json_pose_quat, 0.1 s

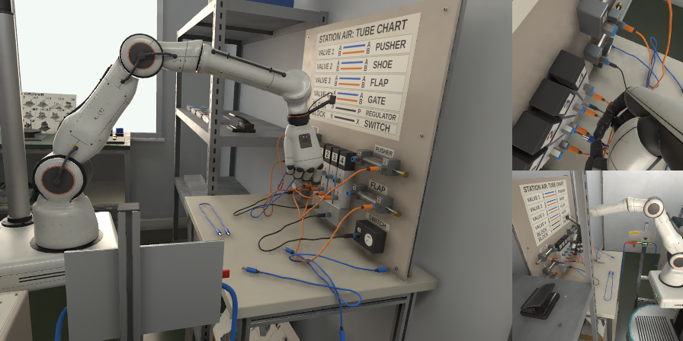R 745 -94 1034, 37 57 -73, -10 -76 -64, 0, tips 25 53 154, 27 77 157, 9 64 89, -14 61 80, -31 59 72. Base. Camera 73 -988 1311, 46 85 -24, 88 -46 8
{"arm": {"position": [0.745, -0.094, 1.034], "rotation": [0.329, -0.924, 0.112, -0.158], "gripper": 0.000, "thumb": [0.025, 0.053, 0.154], "index": [0.027, 0.077, 0.157], "middle": [0.009, 0.064, 0.089], "ring": [-0.014, 0.061, 0.080], "little": [-0.031, 0.059, 0.072]}, "base": [0.000, 0.000, 0.000]}

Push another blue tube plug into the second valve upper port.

{"arm": {"position": [0.751, -0.093, 1.033], "rotation": [0.327, -0.926, 0.121, -0.147], "thumb": [0.026, 0.072, 0.144], "index": [0.030, 0.060, 0.147], "middle": [0.009, 0.064, 0.088]}}
